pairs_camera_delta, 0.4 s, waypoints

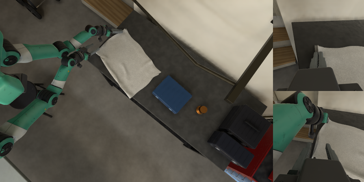R -290 -306 1117, 47 -55 69, 82 56 -11, 42. L -119 -454 1218, 76 -21 62, 53 75 -39, 2. Base. Camera 1139, -1 -19 -98

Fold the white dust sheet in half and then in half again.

R: position x=+0 y=+8 z=+40 | L: position x=+0 y=+0 z=+0 rotation rx=+0.0 ry=+0.0 rz=+0.0 grip=-2 | base forward=+0 left=+0 turn_left=+0.0
